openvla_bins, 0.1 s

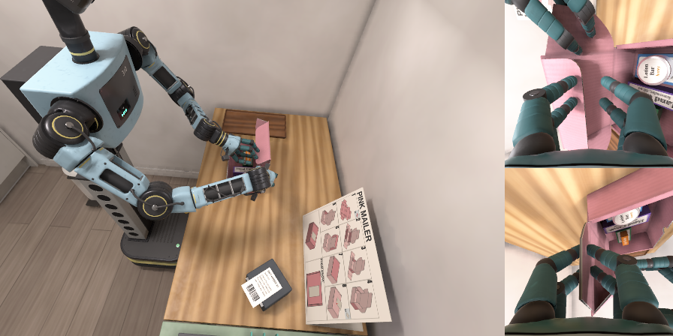R 54 31 978, 16 -2 99, -91 -39 14, 0, tips 18 -10 130, 19 3 129, -19 8 130, -19 -5 130. L 0 -49 1004, 81 44 38, -56 45 69, 32, tips 18 24 131, 19 -24 131, -19 -25 132, -19 24 131. Base. Camera 950, 6 -61 -79

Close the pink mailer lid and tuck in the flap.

128 128 128 128 128 128 0 128 125 129 128 131 129 128 131 129 128 125 129 122 111 133 129 123 132 73 128 128 128 128 128 128 128 128 128 128 128 128 128 128 128
